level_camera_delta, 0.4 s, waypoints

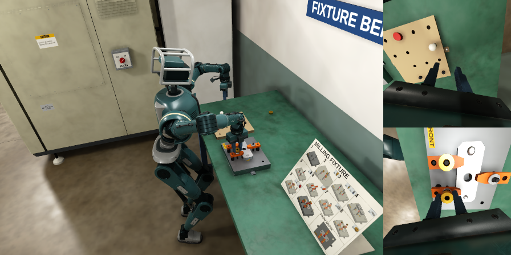R 148 979 1152, 0 100 0, 92 0 39, 27. L 136 921 1656, 0 100 0, 29 0 96, 38. Base. Camera 1085, -6 57 82, 99 11 0

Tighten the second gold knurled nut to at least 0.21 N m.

R502502500499577500473 L499501499500501500500 B500501500
